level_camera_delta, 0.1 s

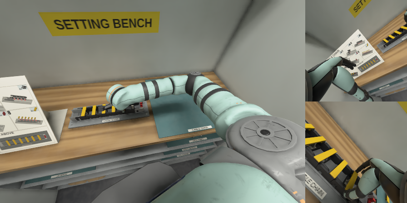R -134 487 356, -1 100 0, -21 0 98, 36, tips 12 5 105, 12 70 105, 6 37 53. L -435 276 7, 0 100 -1, 49 -1 -87, 81, tips 13 10 103, 18 -89 104, 3 -90 105. Base. Head -29 47. Camera 540, 3 78 62, 100 -4 0

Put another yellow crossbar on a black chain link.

R500501500500500500501t500499500i500502500m500500501 L500500500
